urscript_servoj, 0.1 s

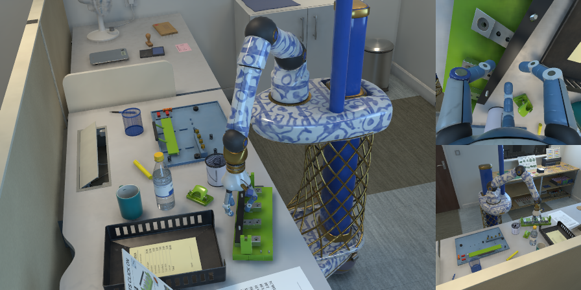R joints -53 52 -3 100 4 26 65, 369 369 65, 4 2 -100, 95 -30 3, 46, tips 0 -34 148, 25 15 147, -26 15 147. Torso joints 593. Base. Camera 635 1588 1106, -15 -83 -54, -97 22 -6
servoj([-0.9269, 0.8997, -0.0604, 1.7526, 0.0753, 0.4508, 1.1278])
rq_move(172)
set_thumb([0.000, -0.034, 0.148])
set_index([0.025, 0.015, 0.147])
set_middle([-0.026, 0.015, 0.147])
set_torso([0.593])
set_base([0.000, 0.000, 0.0000])

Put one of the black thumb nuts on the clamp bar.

servoj([-0.9310, 0.8584, -0.0647, 1.7657, 0.0739, 0.4789, 1.1293])
rq_move(176)
set_thumb([0.000, -0.030, 0.147])
set_index([0.026, 0.015, 0.147])
set_base([0.000, 0.000, -0.0001])
